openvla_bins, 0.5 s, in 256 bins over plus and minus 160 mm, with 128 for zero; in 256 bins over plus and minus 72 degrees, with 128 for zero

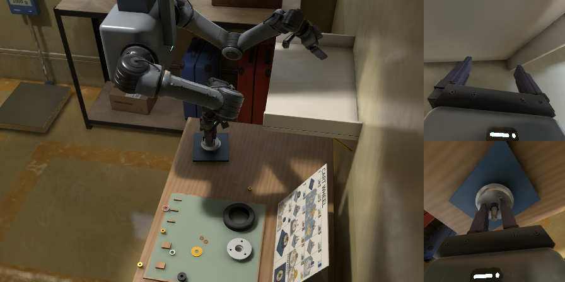R -5 -11 2043, 1 73 69, -54 59 -61, 30. L 441 -383 1841, 66 32 68, -5 -88 47, 94. Base. Camera 1459, -2 -73 -69

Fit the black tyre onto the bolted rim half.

128 113 113 128 128 128 81 128 128 128 128 128 128 255 128 128 128
